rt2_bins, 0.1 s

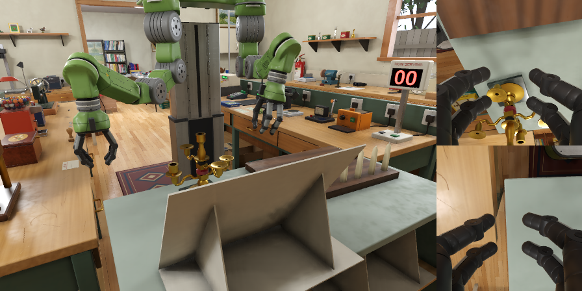R 372 -508 1030, 0 0 -100, 0 100 0, 29, tips 18 -23 147, 18 22 147, -18 22 147, -18 -22 147. L 482 -2 1081, -5 -24 -97, 97 -22 1, 41, tips 18 29 146, 18 -29 147, -18 -28 146, -18 29 147. Base. Camera 1176 -513 1321, -85 42 -33, 45 89 -2

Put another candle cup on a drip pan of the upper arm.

0 128 128 128 128 128 128 195 128 128 128 128 128 128 128 128 128 128 128 128 130 146 122 128 128 128 171 128 128 128 128 128 128 128 128 128 128 128 128 128 128 128
